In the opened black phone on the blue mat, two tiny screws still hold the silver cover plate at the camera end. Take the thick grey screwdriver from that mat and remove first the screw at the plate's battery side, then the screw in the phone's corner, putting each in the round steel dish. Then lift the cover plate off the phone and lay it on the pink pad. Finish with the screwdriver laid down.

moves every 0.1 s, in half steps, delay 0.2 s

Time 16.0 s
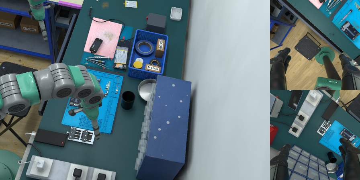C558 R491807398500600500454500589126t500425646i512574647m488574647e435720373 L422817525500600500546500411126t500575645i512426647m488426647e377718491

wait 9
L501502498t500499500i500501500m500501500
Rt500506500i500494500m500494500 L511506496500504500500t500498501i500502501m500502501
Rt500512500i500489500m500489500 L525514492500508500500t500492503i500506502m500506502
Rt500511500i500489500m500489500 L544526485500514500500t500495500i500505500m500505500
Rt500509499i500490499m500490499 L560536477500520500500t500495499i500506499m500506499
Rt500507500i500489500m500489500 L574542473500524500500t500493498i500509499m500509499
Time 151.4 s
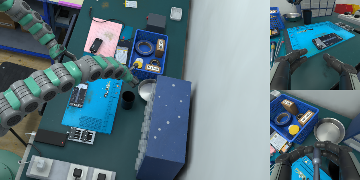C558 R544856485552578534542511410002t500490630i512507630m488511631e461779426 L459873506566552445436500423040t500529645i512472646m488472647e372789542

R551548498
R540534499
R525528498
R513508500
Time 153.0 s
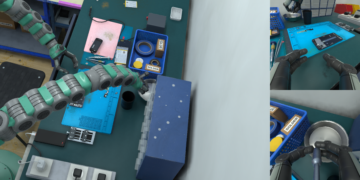C558 R557867485555577534539513409002t500490630i512507631m488511631e470795427 L459873506566552445436500424040t500529645i512472646m488472647e372789542

hold
hold
hold
hold
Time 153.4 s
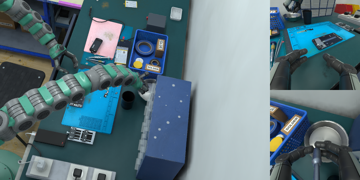C558 R557867485555577534539513409002t500490630i512507631m488511631e470795427 L459873506566551445436500424040t500529645i512472646m488472647e372789542

hold
hold
hold
hold
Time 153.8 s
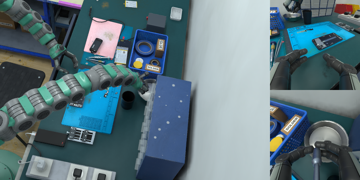C558 R557867485555577534539513409002t500490630i512507631m488511631e470795427 L459873506566551445436500424040t500529645i512472646m488472647e372789542

hold
hold
hold
hold
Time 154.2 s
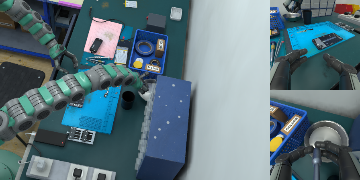C558 R557867485555577534539513409002t500490630i512507631m488511631e470795427 L459873506566551445436500424040t500529645i512472646m488472647e372789542

hold
hold
hold
hold
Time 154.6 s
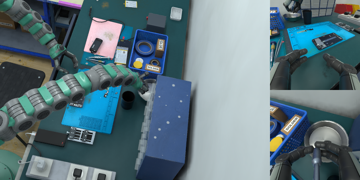C558 R557867485555577534539513409002t500490630i512507631m488511631e470795427 L459873506566552445436500424040t500529645i512472646m488472647e372789542

hold
hold
hold
hold
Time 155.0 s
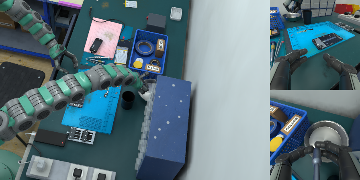C558 R557867485555577534539513409002t500490630i512507631m488511631e470795427 L459873506566552445436500424040t500529645i512472646m488472647e372789542

hold
hold
hold
hold
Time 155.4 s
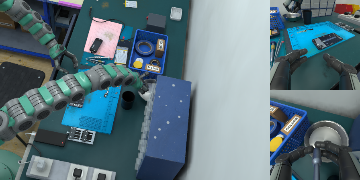C558 R557867485555577534539513409002t500490630i512507631m488511631e470795427 L459873506566552445436500424040t500529645i512472646m488472647e372789542

hold
hold
hold
hold
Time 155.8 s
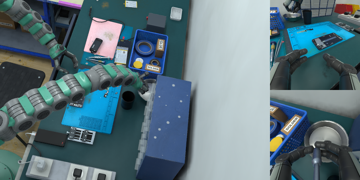C558 R557867485555577534539513409002t500490630i512507631m488511631e470795427 L459873506566552445436500424040t500529645i512472646m488472647e372789542

hold
hold
R504508501500502503500
R510518500498504506500
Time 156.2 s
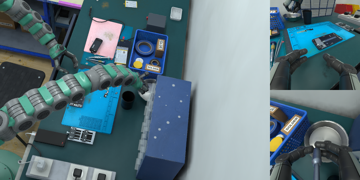C558 R557867485555577534539513409002t500490630i512507631m488511631e470795427 L459873506566552445436500424040t500529645i512472646m488472647e372789542

R514530499498504509500
R514532499498504509500
R510526498501502506500
R503520500
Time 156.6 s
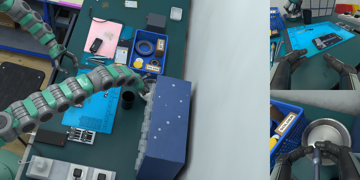C558 R560872485551580531535514407002t500490630i512507631m488511631e473805428 L459873506566552445436500424040t500529645i512472646m488472647e372789542

R503510500
R502508501
R500506500500502500500
R500504500
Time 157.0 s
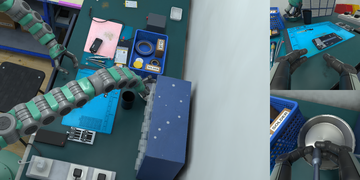C558 R560876485550580532535514408002t500490630i512507631m488511631e474808428 L459873506566552445436500424040t500529645i512472646m488472647e372789542

hold
R500504500
hold
Rm500497499
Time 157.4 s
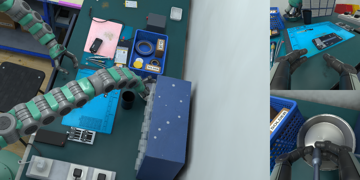C558 R560876485551580531534514407002t500490630i512507631m488511631e474808428 L459873506566552445436500424040t500529645i512472646m488472647e372789542

hold
hold
hold
R498500499
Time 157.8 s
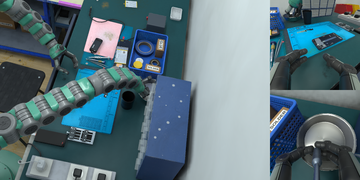C558 R560876485550580531534514407002t500490630i512507631m488511631e474809428 L459873506566552445436500424040t500529645i512472646m488472647e372789542

R497500497
R495500496
R494498498
R494496498
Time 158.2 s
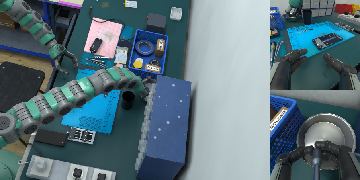C558 R560876485551580531534514407002t500490630i512507631m488511631e473808428 L459873506566551445436500424040t500529645i512472646m488472647e372789542

R495492496
R494486495
R489480494
R485474490
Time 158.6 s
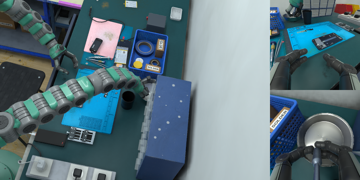C558 R559875484551580531534515407002t500490630i512507631m488511631e473805428 L459873506566551445436500424040t500529645i512472646m488472647e372789542

R482470488
R485468490
R485480493
R493484496
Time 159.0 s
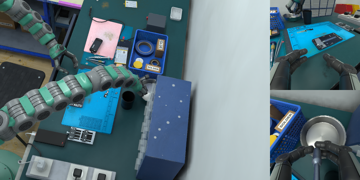C558 R555869482551580532534515407001t500490630i512507631m488511631e470795426 L459873506566551445436500424040t500529645i512472646m488472647e372789542

hold
hold
hold
R489490501
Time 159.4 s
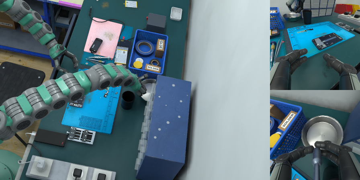C558 R554867481551580531534514407002t500490630i512507631m488511631e469791425 L459873506566552445436500424040t500529645i512472646m488472647e372789542

R473478504502502501500
R450462508505506504500
R431452508505510507500m500497498
R416446514503516513500t500503498
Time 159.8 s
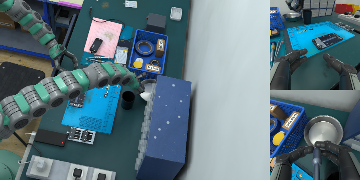C558 R548863482550580532532517407002t500490630i512507631m488511631e465784425 L459873506566552445435500424040t500529645i512472646m488472647e372789542

R408458514501522521500t500504498i500497499
R402476518496528530500
R402492518494534539500
R400498521493538543500
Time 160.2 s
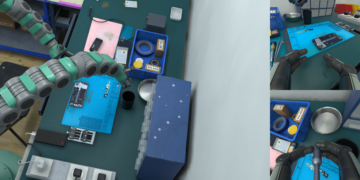C558 R529854485544586526515521403001t500491630i512506631m488511631e453770429 L459873506566552445435500424040t500529645i512472646m488472647e372789542

R398504520490538544500
R401512519491538542500
R400526514491536539500
R402538512489534532500
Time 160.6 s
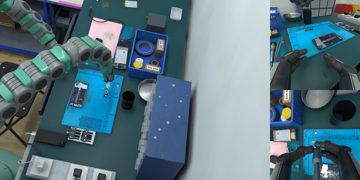C558 R507855488522597512483516403001t500491630i512506631m488511631e448770437 L459873506566552445436500424040t500529645i512472646m488472647e372789542

R403552511488530527500
R416560508489526522500
R431560505490522518500
R461552504495512512500
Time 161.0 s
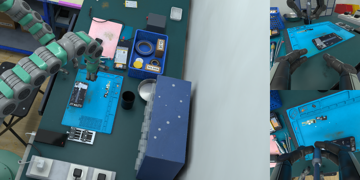C558 R489863490506600504462506408001t500491630i512506631m488511631e445773442 L459873506566552445436500424040t500529645i512472646m488472647e372789542

R486540501t500503498
R498522499t500502498i500498498
R500508500
hold
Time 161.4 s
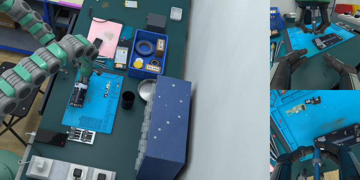C558 R482873490499600500455500411001t500491630i512506631m488511631e444779446 L459873506566552445436500424040t500529645i512472646m488472647e372789542

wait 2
R506502502
R509504505
R507508504
R503508503
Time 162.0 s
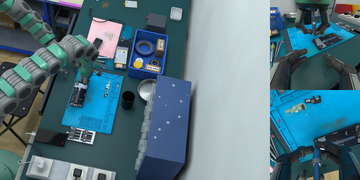C558 R482874491499600500455500411001t500490630i512506631m488511631e445781447 L459873506566552445436500424040t500529645i512472646m488472647e372789542

R502506501
R500504500
hold
R500502500
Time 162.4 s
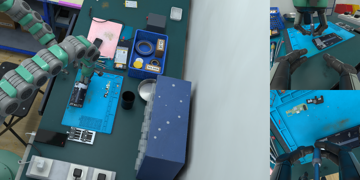C558 R483876491499600500455500411001t500490630i512506631m488511631e445782447 L459873506566552445436500424040t500529645i512472646m488472647e372789542

hold
hold
hold
hold
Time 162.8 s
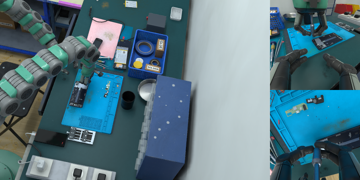C558 R483876491499600500455500411001t500490630i512506631m488511631e445782447 L459873506566552445436500424040t500529645i512472646m488472647e372789542

R500504500
R500506500
R498508499
R498506499
hold
Rt500503498
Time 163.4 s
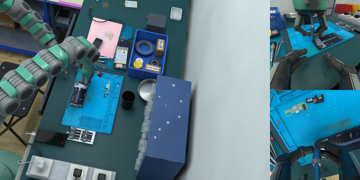C558 R483877491499600501455500411001t500490630i512506630m488510631e445783447 L459873506566551445436500424040t500529645i512472646m488472647e372789542

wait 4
Rt500501499i500501499m500499499
Rt500496500i500506500m500503500
Rt500492501i500510500m500506500
Rt500492500i500509500
R500506500t500495500i500507500m500504500
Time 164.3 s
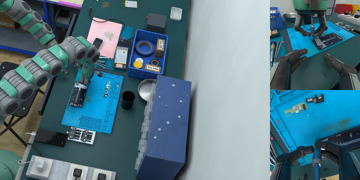C558 R483877491500600501455500411003t500489630i512508631m488511631e445783447 L459873506566552445436500424040t500529645i512472646m488472647e372789542

Rt500499499i500503500
Ri500501500
Ri500499500
hold
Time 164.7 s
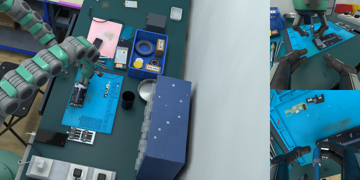C558 R483877492499600501455500411017t500483629i512516631m488517631e445783447 L459873506566552445436500424040t500529645i512472646m488472647e372789542

R498508499
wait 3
R500508497
R498508496
R498508496
R498508496
hold
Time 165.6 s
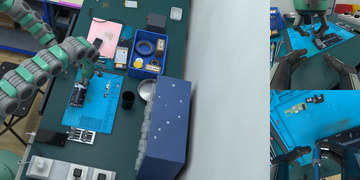C558 R483877491499600501455500411017t500483629i512516630m488517631e445782447 L459873506566551445436500424040t500529645i512472646m488472647e372789542

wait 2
Rt500505500i500495500m500494499
hold
Ri500495500
Rt500503500i500495500m500495500
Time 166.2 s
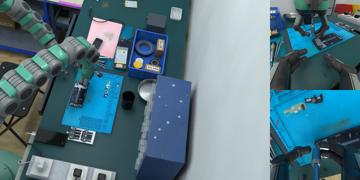C558 R483877491499600500455500411012t500485629i512514631m488514631e445782447 L459873506566552445436500424040t500529645i512472646m488472647e372789542

Rt500503500i500495500m500498500
Rt500498500i500495500m500501500
R500510500i500495500
Rt500502499i500500499m500497499
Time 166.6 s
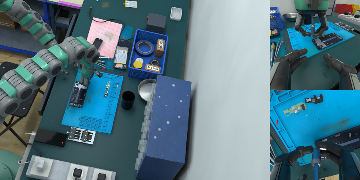C558 R483877491499600500455500411004t500488630i512509631m488511631e445782447 L459873506566552445436500424040t500529645i512472646m488472647e372789542

Rt500504498i500499498
R498510499i500500498
Rt500503499i500498499m500496499
hold
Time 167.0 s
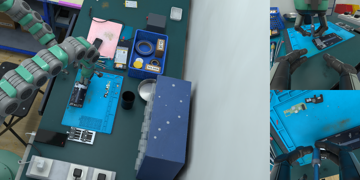C558 R483877491499600500455500411004t500488629i512507630m488511631e445782447 L459873506566552445436500424040t500529645i512472646m488472647e372789542

R500500500
Rt500503499
Rt500504498
R498498499t500503499
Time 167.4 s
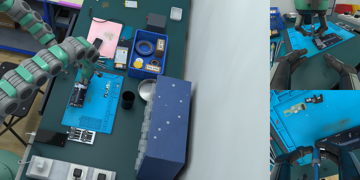C558 R483877491499600500455500411003t500488629i512507631m488509631e445782447 L459873506566552445436500424040t500529645i512472646m488472647e372789542

R498494499
R498494499
R498496499
hold
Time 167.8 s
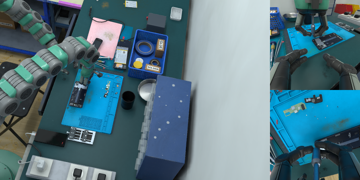C558 R483876491499600500455500411003t500489630i512507631m488510631e445781447 L459873506566551445436500424040t500529645i512472646m488472647e372789542

hold
hold
R500496500
hold
R500496500
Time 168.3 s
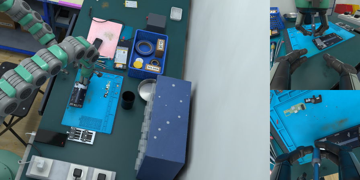C558 R482876490499600500455500411002t500489630i512507631m488510631e445781446 L459873506566552445436500424040t500529645i512472646m488472647e372789542

hold
hold
hold
R500502500
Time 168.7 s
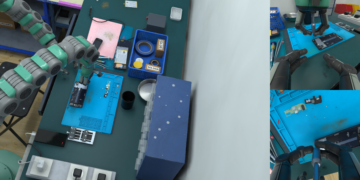C558 R482875491499600500455500411002t500489630i512507631m488510631e444780446 L459873506566551445436500424040t500529645i512472646m488472647e372789542

hold
R500502500
R500502500
R500502500
R500502500
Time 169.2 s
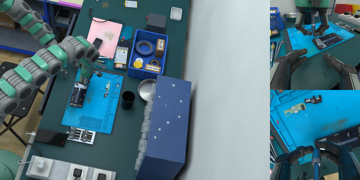C558 R482876491499600500455500411002t500489630i512507631m488510631e445781446 L459873506566552445436500424040t500529645i512472646m488472647e372789542

hold
R502502501
hold
hold
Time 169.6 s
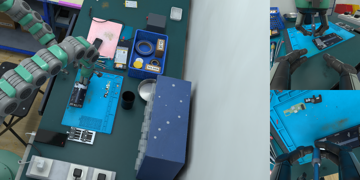C558 R482876491499600500455500411002t500489630i512507631m488510631e445781447 L459873506566552445436500424040t500529645i512472646m488472647e372789542

Rt500503498m500496498
hold
hold
hold
R500504500
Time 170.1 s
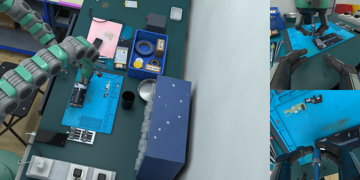C558 R482876491499600500455500411002t500489630i512507631m488510631e445781447 L459873506566552445436500424040t500529645i512472646m488472647e372789542

R500506500
R498508499i500497499
R498510499t500503498
hold
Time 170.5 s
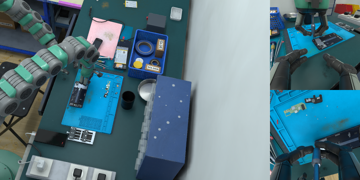C558 R482876491499600501455500411001t500489629i512507631m488509631e445781447 L459873506566552445436500424040t500529645i512472646m488472647e372789542

hold
hold
hold
Rt500501499i500501499m500499499
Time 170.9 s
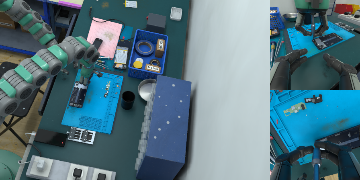C558 R482876491499600501455500411001t500489629i512506631m488509631e445781447 L459873506566552445436500424040t500529645i512472646m488472647e372789542

Rt500497499i500506499m500503499
R500508500t500494501i500509500m500507500
Rt500494500i500509500m500507499
Ri500507500m500506499
Ri500503500m500502500
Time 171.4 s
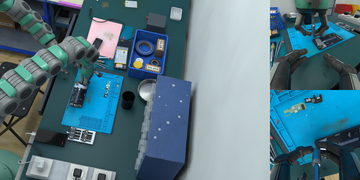C558 R482876491499600500455500411008t500487629i512511630m488512631e445781447 L459873506566551445436500424040t500529645i512472646m488472647e372789542

hold
Ri500499500
hold
hold
hold
